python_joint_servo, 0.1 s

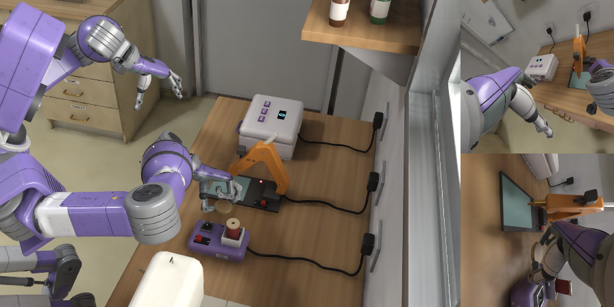R joints -33 136 64 118 -129 96 -115, 555 -259 35, -4 -62 -79, 100 -7 1, 27, tips 16 19 106, 16 76 107, 6 45 64, -10 42 57. L joints 143 17 -62 104 73 -115 77, 497 -7 245, 0 0 -100, -100 0 0, 96, tips 15 12 123, 21 -106 124, 4 -106 125, -13 -107 122. Torso joints 239. Camera 173 -974 947, 37 65 -66, 88 -48 1
right.servo_j([-0.571, 2.370, 1.119, 2.052, -2.259, 1.676, -2.009])
right.gripper.move(0.027)
right.move_thumb(0.016, 0.019, 0.106)
right.move_index(0.016, 0.076, 0.107)
right.move_middle(0.006, 0.045, 0.064)
right.move_ring(-0.010, 0.042, 0.057)
left.servo_j([2.488, 0.303, -1.078, 1.811, 1.271, -1.999, 1.349])
left.gripper.move(0.096)
left.move_thumb(0.015, 0.012, 0.123)
left.move_index(0.021, -0.106, 0.124)
left.move_middle(0.004, -0.106, 0.125)
left.move_ring(-0.013, -0.107, 0.122)
torso.move(0.239)

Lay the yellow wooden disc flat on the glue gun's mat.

right.servo_j([-0.571, 2.396, 1.110, 2.146, -2.281, 1.653, -1.991])
right.gripper.move(0.012)
right.move_thumb(0.016, 0.023, 0.105)
right.move_index(0.017, 0.072, 0.107)
right.move_middle(0.006, 0.044, 0.064)
right.move_ring(-0.010, 0.041, 0.058)
left.servo_j([2.483, 0.304, -1.080, 1.813, 1.269, -1.996, 1.350])
